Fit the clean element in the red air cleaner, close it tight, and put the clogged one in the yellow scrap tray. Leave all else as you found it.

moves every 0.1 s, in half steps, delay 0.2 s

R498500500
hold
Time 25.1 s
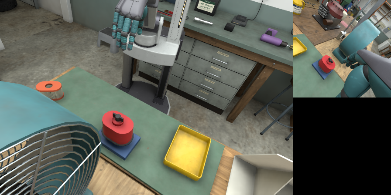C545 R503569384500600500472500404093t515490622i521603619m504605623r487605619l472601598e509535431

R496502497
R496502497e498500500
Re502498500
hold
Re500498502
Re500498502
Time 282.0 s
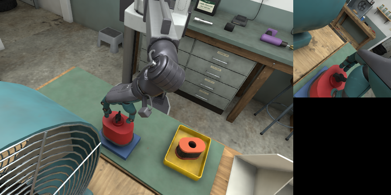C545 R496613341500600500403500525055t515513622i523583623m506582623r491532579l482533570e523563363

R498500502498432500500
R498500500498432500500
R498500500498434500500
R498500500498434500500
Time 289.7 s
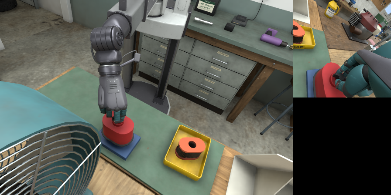C545 R496613342501600500520500402009t515535622i524559622m505560622r492529565l484531556e493564393

R498498500500538502500
R498498500500538502500
R498498500500538500500
R498498500500538500500
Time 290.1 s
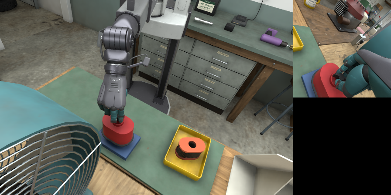C545 R497613342500600500493500400009t515535622i524559622m505560622r492529565l484531556e499564394

R496498499500540500500
R496498499500540500500
R498498500502538500500
R498498500502538500500i499494499m501493498
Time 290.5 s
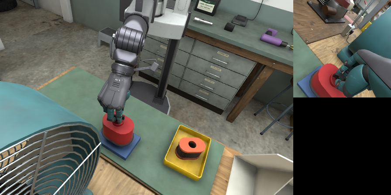C545 R497613342501600499465500406009t515535622i524559622m505560622r492529565l484531556e506564394

R498498500500538500500
R496498499500538500500
R498500500500538500500
R498500500502538500500
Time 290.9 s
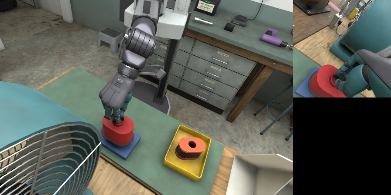C545 R497613342501600500441500419009t515535622i524559622m507560623r492529565l484531556e512564391

R498500502502538500500
R498500500500538500500
R498500500500538500500
R498498500502538500500
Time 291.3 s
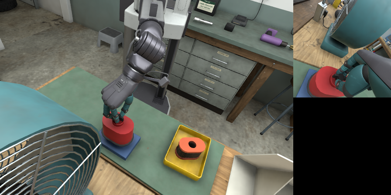C545 R497613341500600500421500439009t515535622i524559622m507560623r492529565l484531556e517564386

R498498500502538500500
R500498500500538500500
R498498502500538500500
R498500502500538500500
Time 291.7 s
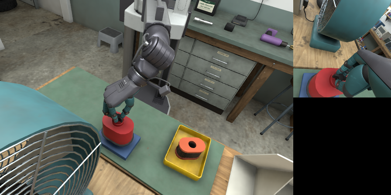C545 R497613341500600500407500463009t515535622i524559622m507560623r492529565l484531556e521564380

R498500500502538500500t503514495
R498498500502538500500
R498498500500538500500
R498500500500538498500m499492497
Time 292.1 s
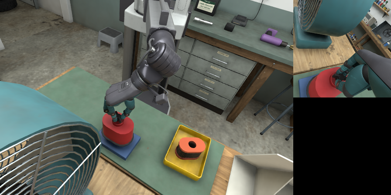C545 R497613341500600500401500490009t515535622i524559622m507560623r492529565l484531556e523564372

R498500500500538498500
R498498500500538500500
R498500500500538500500
R498500500502534500500
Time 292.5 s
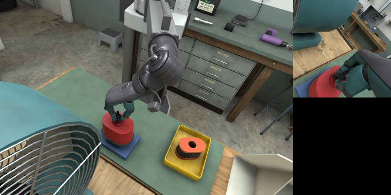C545 R497613341500600500402500518009t515535622i524559622m507560623r492529565l484531556e524564364

R498498500502528498500
R496498499500518498500
hold
R498498502t504515494m499492496
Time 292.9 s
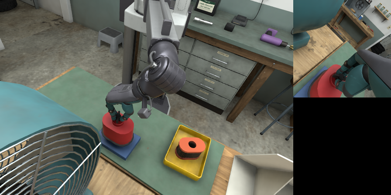C545 R497613341500600500408500540009t515535622i524559622m507560623r492529565l484531556e523564358

hold
hold
hold
hold
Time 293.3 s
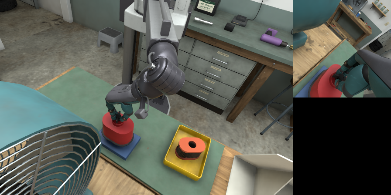C545 R497613341500600500409500541009t516535622i524558622m506559623r492529565l484531556e523564358

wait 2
Rt501507498i499498500m500497499r500500499
Rt499500500i500499500m501500500r500500501
Rt500499500i500501500m500501500r499500500
Rr500500499
Rt500500499i500501500m499501499r500500499
Rt500499499i500501500m500501499
Rt500495500i500505501m500505500r500500501
Rt500491500i500511500m500508500r500500504l499500505
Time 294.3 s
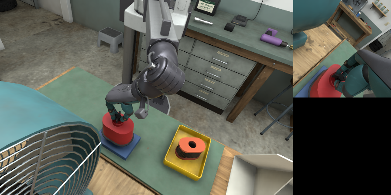C545 R497613341500600500409500541013t516532622i524561623m506561622r492528565l484531556e523564358

Rt499490500i500513500m500511500r499502509l500499507
Rt499489500i500513500m500511500l499501510
Rt499489500i500511499m500511500r499502506l500501505
Rt500490500i500509499m500510500r500501503l500501503
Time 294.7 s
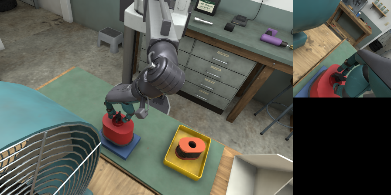C545 R497613341500600500409500541036t515522622i524574624m506572622r491530573l483530563e523563358

Rr500501503l500501502
Rt500497500l499501506
R496498499500494500500
R496498499500482500500r500500501
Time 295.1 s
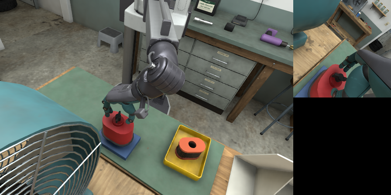C545 R497613341500600500409500541054t515513622i524582623m506582622r491531577l482531567e523563358

R498498500500466500500
R498500502500450500500
R498500502500438500500
R498500502498434500500
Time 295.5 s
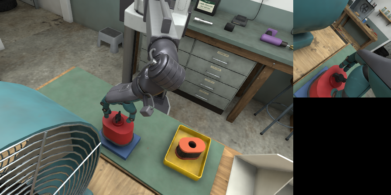C545 R496613341500600501402500519055t515513622i524583623m506582622r491531578l481532570e523563364

R498500500498432500500
R498500502498432500500
R498500502498432500500
R498498500498434500500
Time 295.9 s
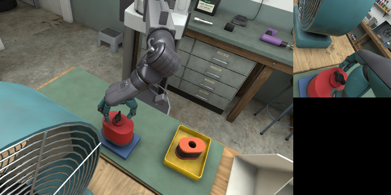C545 R497613341500600501404500471055t515513622i524583623m506582622r491531578l481532571e521563378

R498498500498434500500
R498500500498434500500
R496500501498432498500
R496500499498432498500
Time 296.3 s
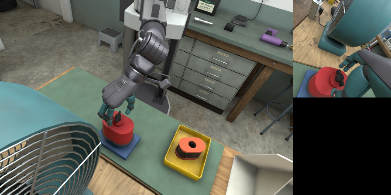C545 R497613341500600500429500430055t515513622i524583623m506582622r491531578l481532571e515563388

R496500499498434498500
R498500500500434500500
R498500500500432498500
R496500501498432498500
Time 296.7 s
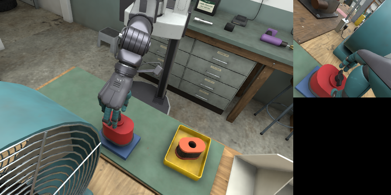C545 R496613342499600501470500405055t515513622i524583623m506582622r491531578l481532571e504563394

R496500501498434498500
R498500500500434498500
R498500498500432498500
R498500498500432498500
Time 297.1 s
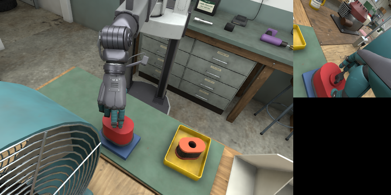C545 R496613342499600500517500402055t515513622i524583623m506582622r491531578l481532571e493564393

R498500500500432498500
R498500500501432496500
R498500500501432496500
R498500498500434498500
